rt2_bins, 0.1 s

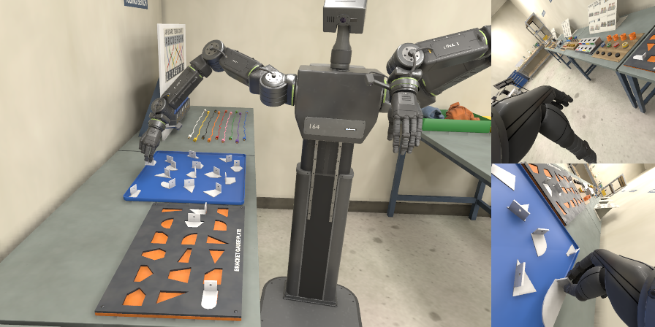R 101 -664 81, 3 -26 -97, 99 12 0, 0, tips 13 33 104, 19 44 106, 5 44 105, -8 34 51, -18 33 46. L 459 116 324, 0 0 -100, -100 0 0, 81, tips 13 10 103, 18 -89 104, 3 -90 105, -11 -90 102, -24 -88 86. Base. Camera 1340 -87 571, -92 -15 -35, -18 98 4

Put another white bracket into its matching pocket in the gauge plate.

0 141 141 128 127 128 128 255 128 128 128 128 128 128 128 128 128 128 128 128 128 128 128 128 128 128 128 128 128 0 128 128 128 128 128 128 128 128 128 128 128 128 128 128 128 128 128 128
